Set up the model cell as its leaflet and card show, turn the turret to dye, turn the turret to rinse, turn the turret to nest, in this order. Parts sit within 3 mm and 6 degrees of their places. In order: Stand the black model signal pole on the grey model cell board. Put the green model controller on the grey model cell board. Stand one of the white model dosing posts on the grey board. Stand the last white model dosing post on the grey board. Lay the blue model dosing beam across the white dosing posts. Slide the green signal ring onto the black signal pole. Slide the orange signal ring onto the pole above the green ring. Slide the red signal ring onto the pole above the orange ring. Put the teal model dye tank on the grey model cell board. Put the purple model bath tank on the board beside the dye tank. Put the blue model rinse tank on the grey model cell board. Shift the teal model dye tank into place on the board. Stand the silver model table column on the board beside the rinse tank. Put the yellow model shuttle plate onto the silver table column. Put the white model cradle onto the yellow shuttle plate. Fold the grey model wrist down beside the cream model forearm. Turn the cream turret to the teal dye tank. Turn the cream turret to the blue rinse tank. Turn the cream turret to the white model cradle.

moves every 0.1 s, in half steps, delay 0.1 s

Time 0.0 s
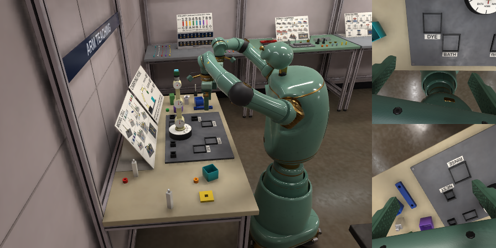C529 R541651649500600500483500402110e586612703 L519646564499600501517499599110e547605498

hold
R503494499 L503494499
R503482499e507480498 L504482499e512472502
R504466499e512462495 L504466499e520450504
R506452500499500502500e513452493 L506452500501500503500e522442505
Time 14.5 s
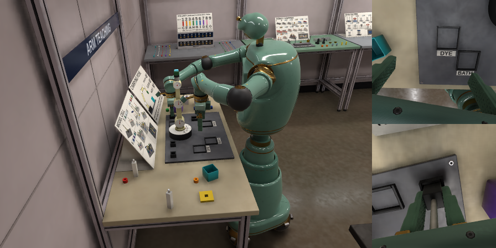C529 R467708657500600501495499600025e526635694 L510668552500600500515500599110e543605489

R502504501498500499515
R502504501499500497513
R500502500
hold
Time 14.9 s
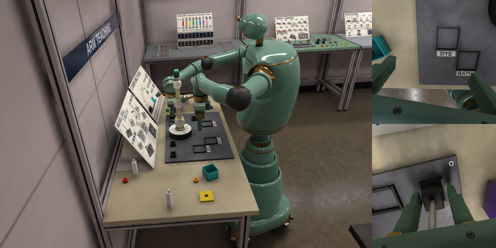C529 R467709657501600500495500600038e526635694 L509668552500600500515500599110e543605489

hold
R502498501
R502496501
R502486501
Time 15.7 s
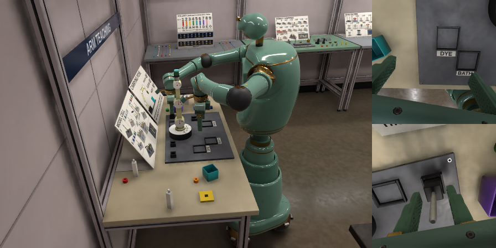C529 R467702657501600500495500600038e525632696 L510668552500600500515500599110e543605489

R503428503
R501436517
R499450537500498500500
R497474570500496500500
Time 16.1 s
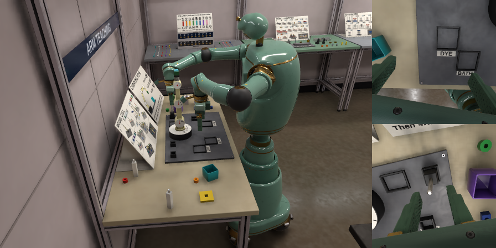C529 R467687660500600500494500600038e525623700 L510668552500600500515500599110e543605489

R497496597500494500512
R496512614500494500500
R494520620500492500528
R494522620500492500500
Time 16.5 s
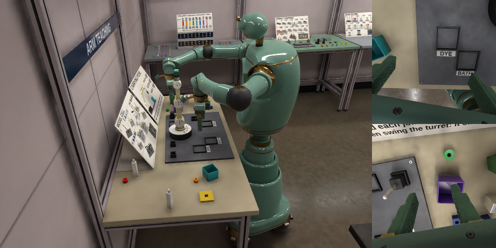C529 R466687681500600500490500599064e529620711 L510668552500600500515500599110e543605488

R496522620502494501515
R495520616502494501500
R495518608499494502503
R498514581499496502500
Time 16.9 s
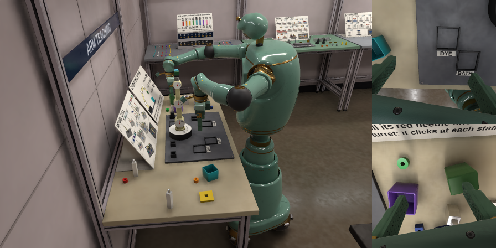C529 R464691707500600500484500599086e534622719 L510668552500600500515500599110e543605488

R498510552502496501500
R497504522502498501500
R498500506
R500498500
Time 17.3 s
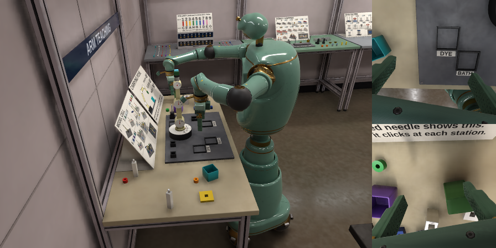C529 R464693717500600500482500598085e535624720 L510668552500600500515500599110e543605489

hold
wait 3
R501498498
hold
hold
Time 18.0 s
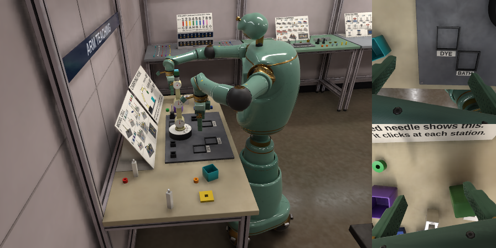C529 R464693717500600500482500598085e535624720 L510668552500600500515500599110e543605489

hold
R508502509
R515504519500502500500
R527506534500504500500
R536508545500504500500
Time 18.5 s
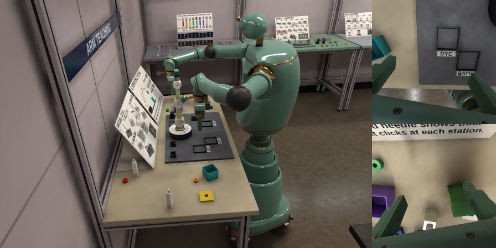C529 R465694718500600500483500599085e536624722 L509668552500600500515500599110e543605489

R541510551500504500500
R537514547500504500500
R527526536500504500500
R518538522
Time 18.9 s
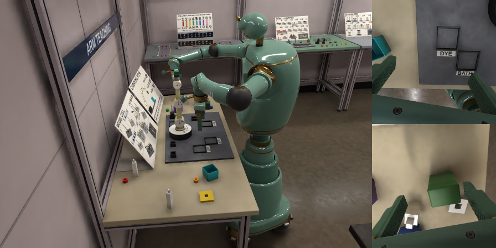C529 R473696729500600500486500599085e544624731 L510668552500600500515500599110e543605489

R508544509
R503544503
R500530500
R500514500
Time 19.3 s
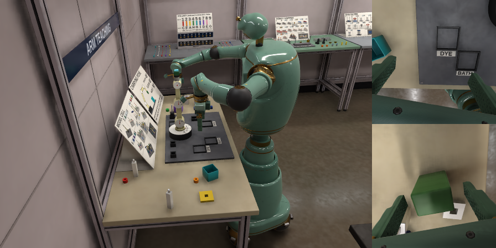C529 R476706732500600500487500599085e545629731 L510668552500600500515500599110e543605488

R500504500
hold
R501500498
R503500499500500500460
